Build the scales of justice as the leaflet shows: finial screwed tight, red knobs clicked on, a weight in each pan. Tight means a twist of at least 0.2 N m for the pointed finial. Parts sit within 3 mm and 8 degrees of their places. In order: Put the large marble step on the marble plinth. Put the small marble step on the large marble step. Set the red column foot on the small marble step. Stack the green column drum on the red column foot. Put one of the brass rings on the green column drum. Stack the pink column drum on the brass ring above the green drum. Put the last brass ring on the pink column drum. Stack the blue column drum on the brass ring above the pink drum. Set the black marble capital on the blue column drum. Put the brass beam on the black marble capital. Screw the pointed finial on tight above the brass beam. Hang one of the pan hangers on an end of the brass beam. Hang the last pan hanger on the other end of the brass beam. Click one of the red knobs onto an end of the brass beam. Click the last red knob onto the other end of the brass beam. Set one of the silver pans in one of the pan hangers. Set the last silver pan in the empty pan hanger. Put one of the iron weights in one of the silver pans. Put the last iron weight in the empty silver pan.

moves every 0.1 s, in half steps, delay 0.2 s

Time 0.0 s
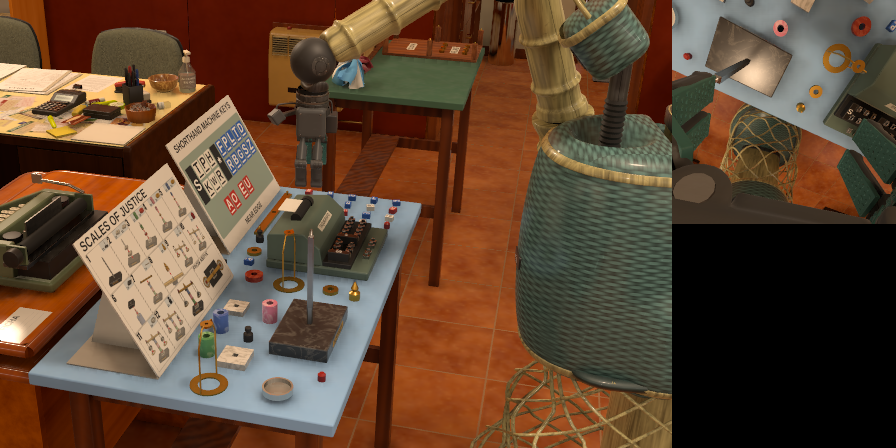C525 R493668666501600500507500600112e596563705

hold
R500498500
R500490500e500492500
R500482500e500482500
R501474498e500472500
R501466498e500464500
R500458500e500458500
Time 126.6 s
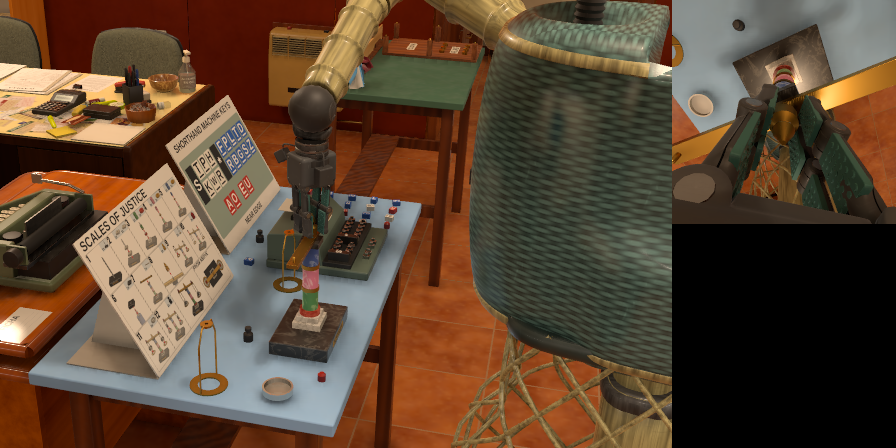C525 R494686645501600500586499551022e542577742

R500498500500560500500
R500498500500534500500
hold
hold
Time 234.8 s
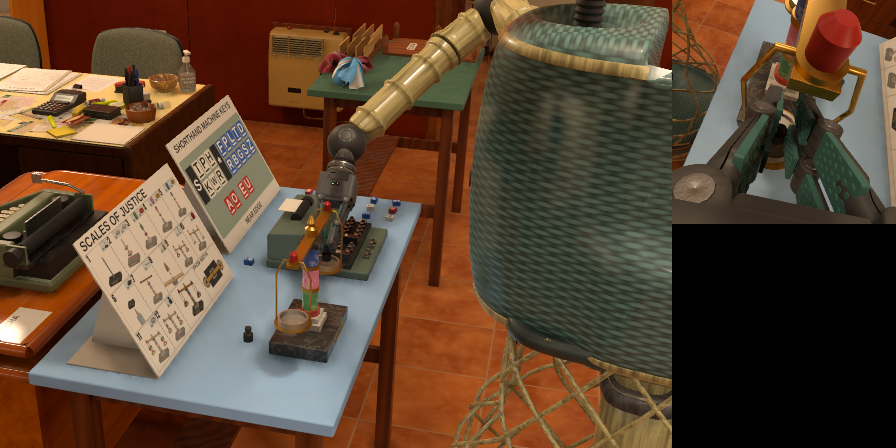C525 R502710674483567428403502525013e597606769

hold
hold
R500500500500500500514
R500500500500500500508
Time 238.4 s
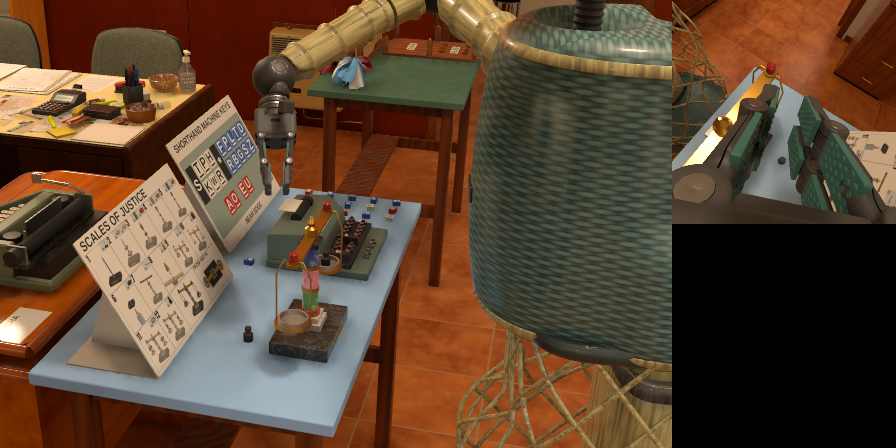C525 R476665642509567427401502489021e561593763

B500500576
B500500571
R501498498 B500500564
B500500556
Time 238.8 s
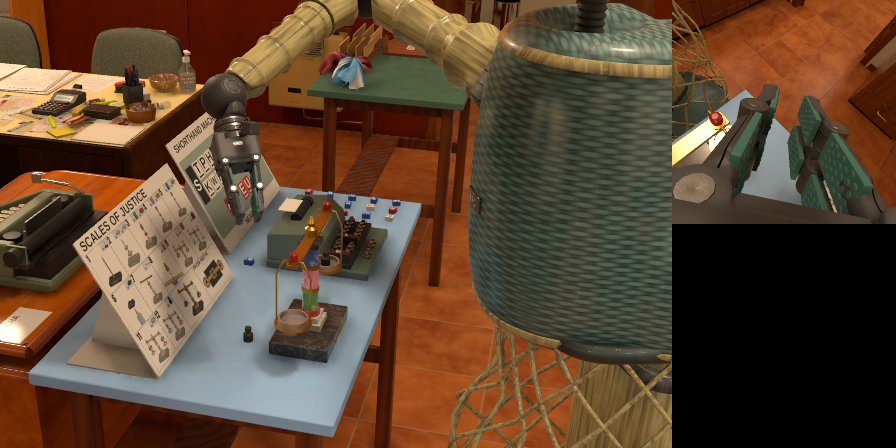C525 R465666606528567432407502464021e512593742

B500500547
B500500537
R502500501500502500500 B500500526
B500500514
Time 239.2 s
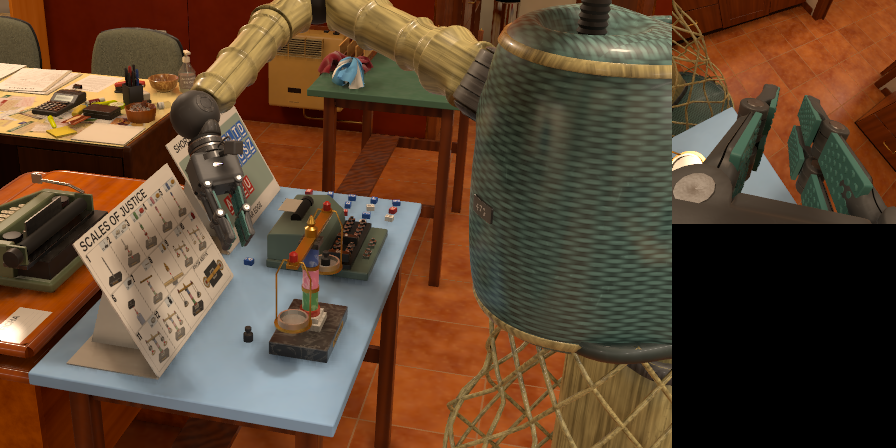C525 R463665587537567436412502452021e494593729

R502498504
hold
hold
hold
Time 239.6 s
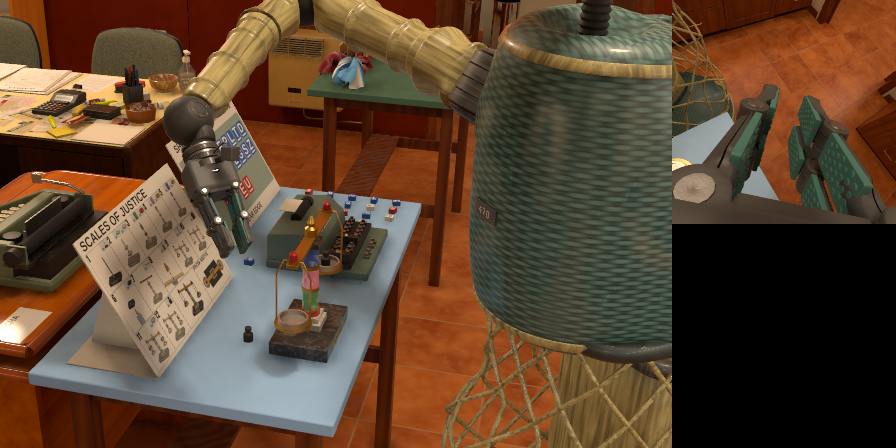C525 R463665582539567437414502449021e487593724

hold
R500522517500488500506
R500544537500474500500
R495558549500466500500
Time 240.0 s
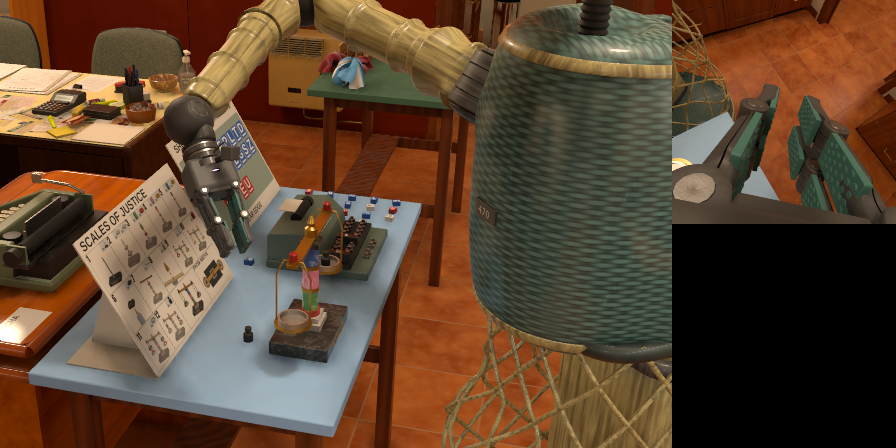C525 R463667584541567438416502446025e487594724

R496562552500462500500
R497564553500462500500
R497564553500462500500
R497564553502462501500
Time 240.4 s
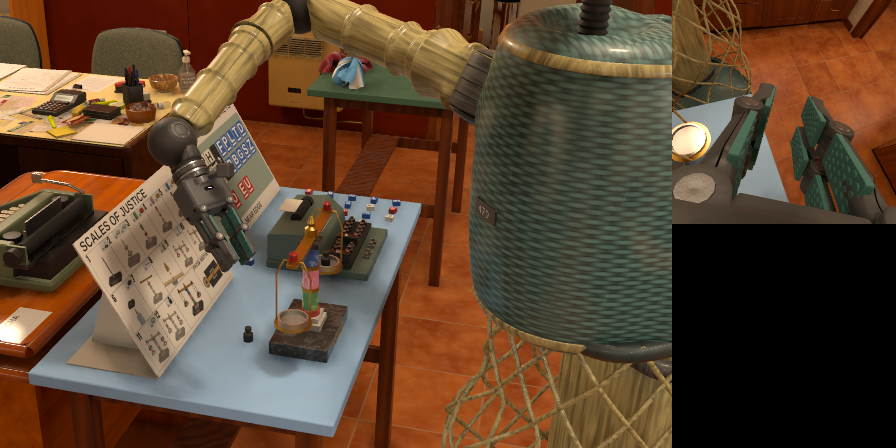C525 R462678593554567449430502429027e485597722

R496564552502462501500
R496564552502462501500
R497564553502462501500
R496564555502460501500e473518472
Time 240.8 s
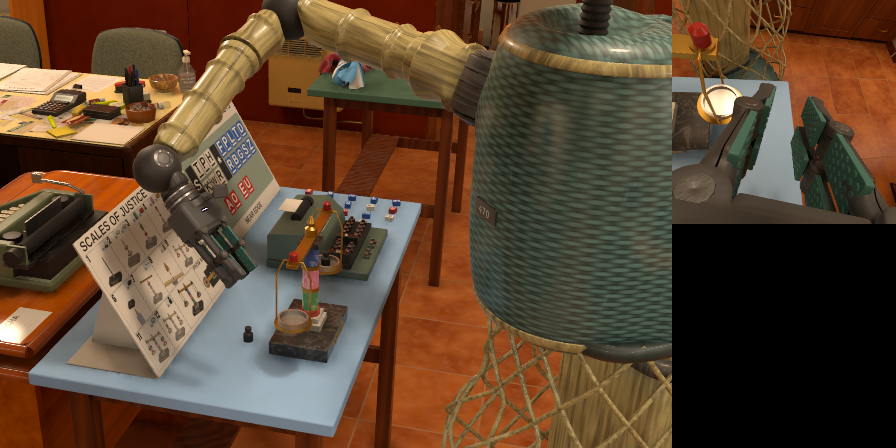C525 R462692605566566465452501412027e480599718

R496564555500460500500
R496564555500462500500
R496564555502462501500
R495564554500462503500
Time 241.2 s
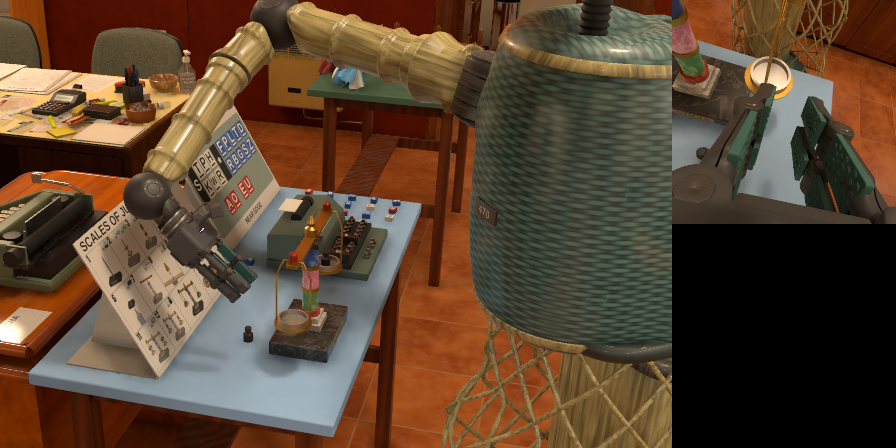C525 R461705617574566484479501402027e474603712

R495564554500462503500
R496564555502460501500
R495562554500462503500e479520472
R495554546500468503500e484520478
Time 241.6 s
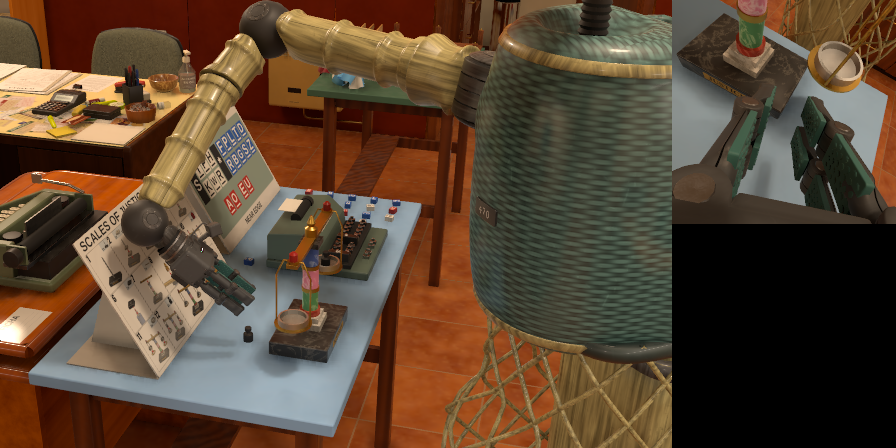C525 R460721631575566508510500400027e468607704

R496542535500474503500e488516483
R498522519500484503500
R501506506502494501500
hold
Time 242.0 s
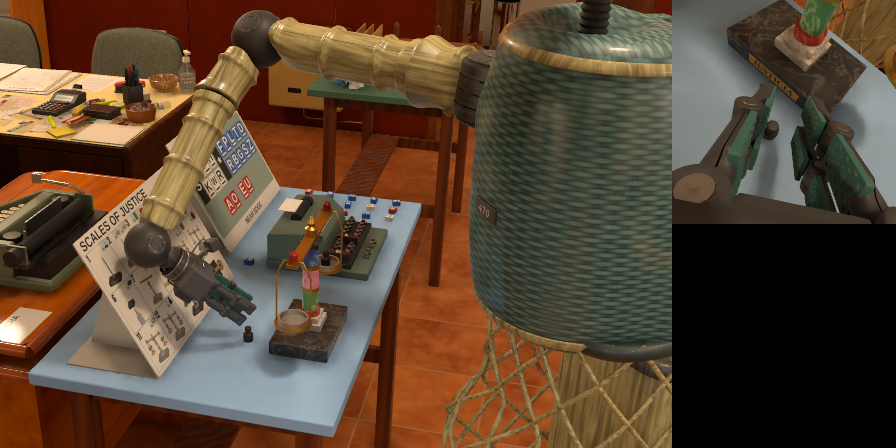C525 R459729638572566521527500404027e465610702

hold
R509518502
R515536504
R516538505
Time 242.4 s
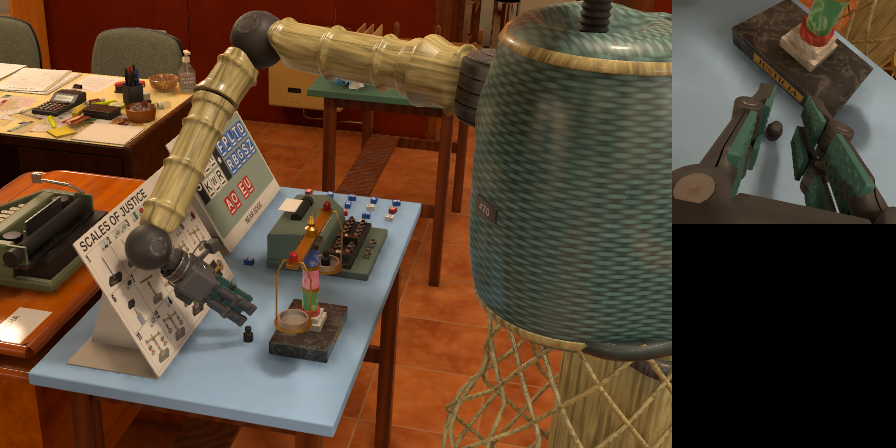C525 R459730639571567522528501404027e465610701

R513528502
R509516502
hold
hold
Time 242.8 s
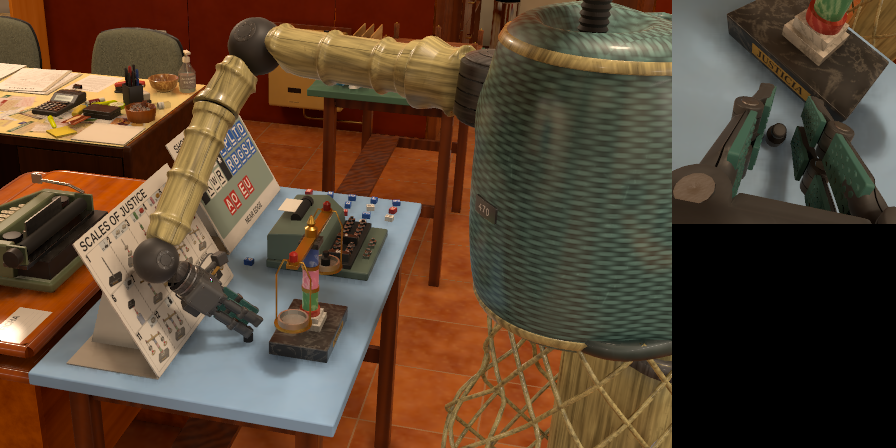C525 R463738640572566522528501404027e464614699

hold
R500498500502500501481
hold
hold
R501500498
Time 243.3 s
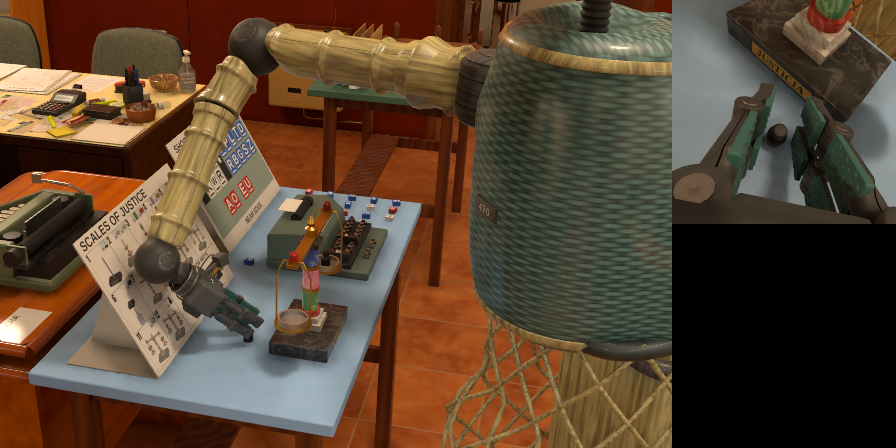C525 R463738640571567522528501404022e464613700

R501486496500498500500
R499462492500496500495e507486510
R496450479500486500500
R493452460498474499500
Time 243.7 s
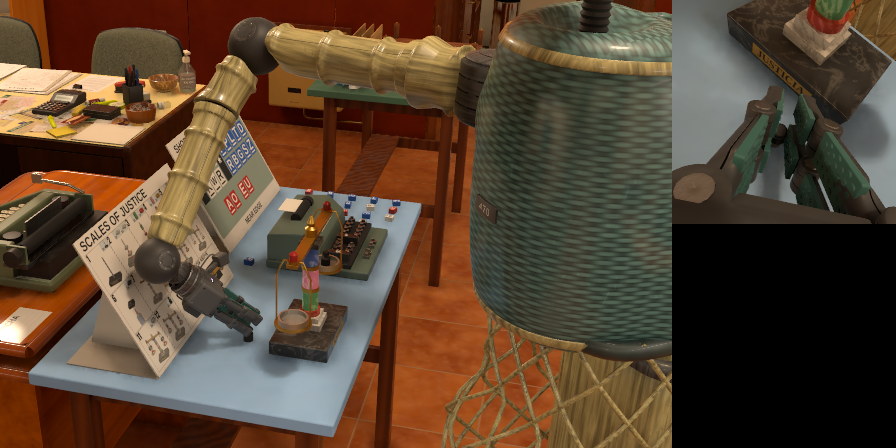C525 R463737640571567523529502404013e464613699

R489460442500466500500
R493468437501462498500
R500470437501462498500
R510468440500464500500e469484432
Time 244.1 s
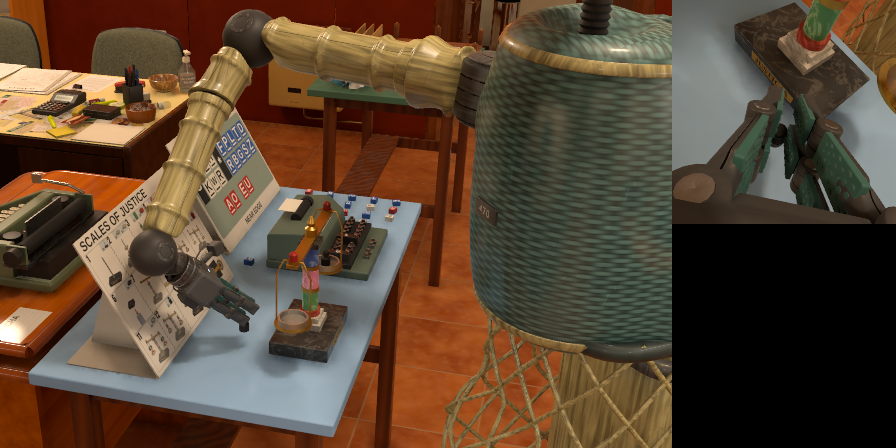C525 R461727632566567533544501410013e460608693

R519468442500464500500e475484441
R526468442500464500500
R529468442500464500500
R534468445500464500500
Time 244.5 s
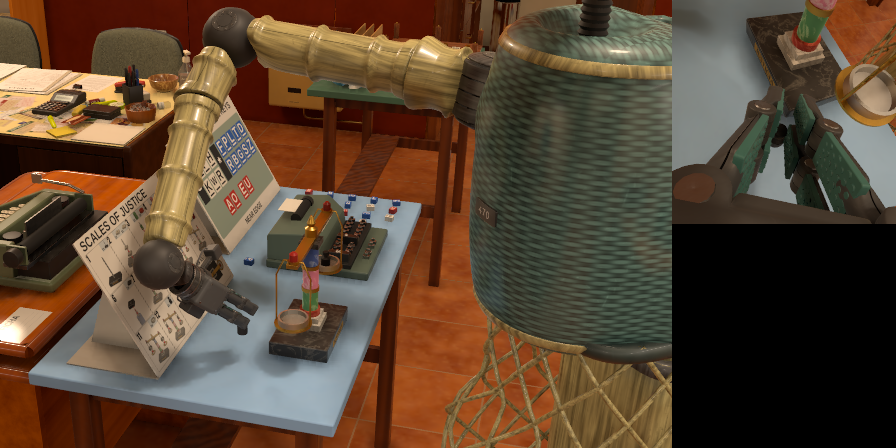C525 R462721619555567551567501426013e453604679

R539468452500464500500e483480437
R544470458500464500500e486482439
R551472466501464498500e488484443
R556472472501464498500e490482447
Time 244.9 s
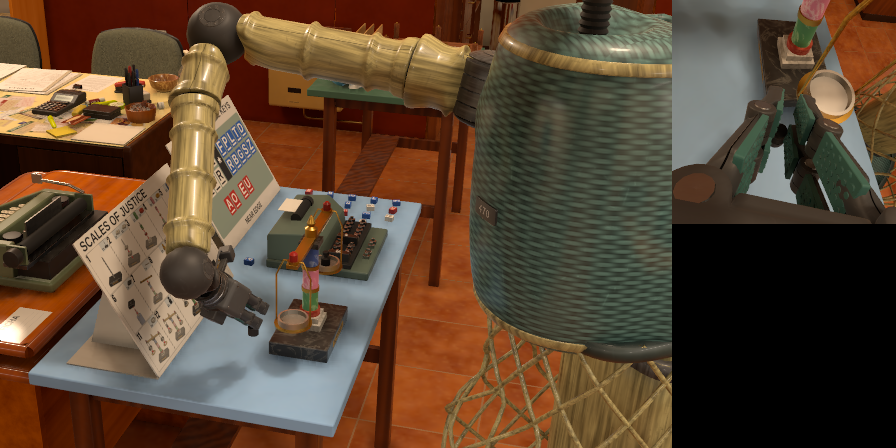C525 R468714608539567563585501447013e448599664

R551476486500470497500e494484458
R539484504498482499500e500488487
R524492515500492500500e502496504
hold
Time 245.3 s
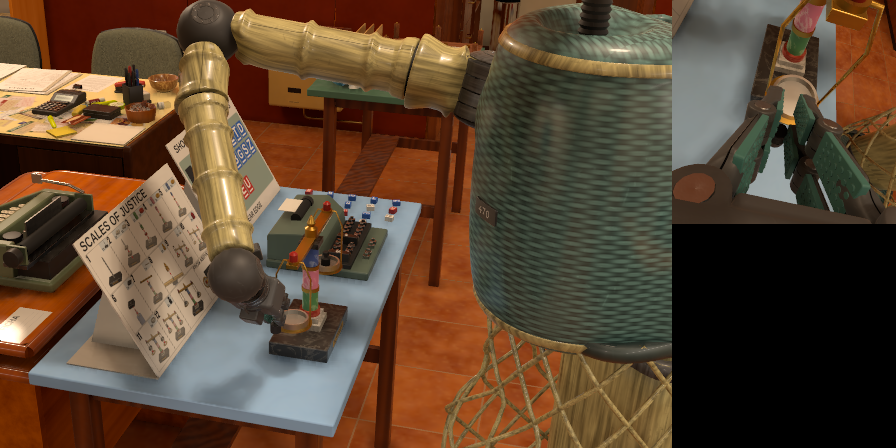C525 R479708602521567571596501471013e446595652

hold
R501500498
hold
hold
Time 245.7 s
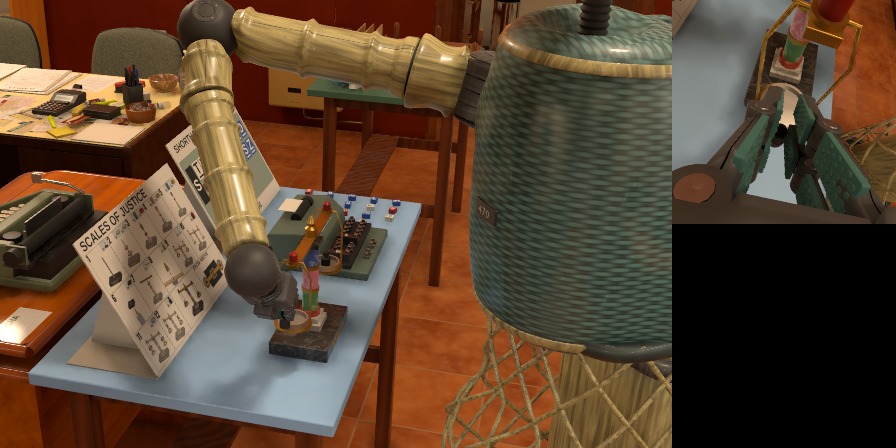C525 R482707604519567572597501474013e446595653

hold
R500500500500498500500
hold
hold
